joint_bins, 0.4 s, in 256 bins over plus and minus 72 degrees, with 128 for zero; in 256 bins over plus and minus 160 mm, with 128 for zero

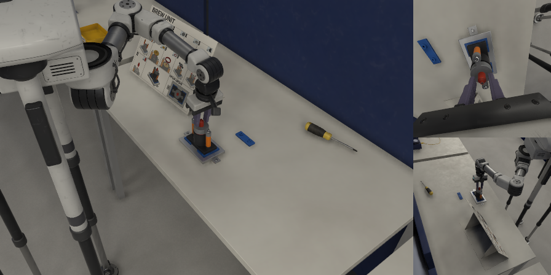R joints -69 98 95 136 90 93 7, 563 51 121, -6 20 -98, -96 -28 0, 28. Torso joints 672. Base. Camera 231 -965 988, 24 71 -66, 95 -33 0

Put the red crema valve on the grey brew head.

127 131 121 128 121 130 129 65 128 128 128 128
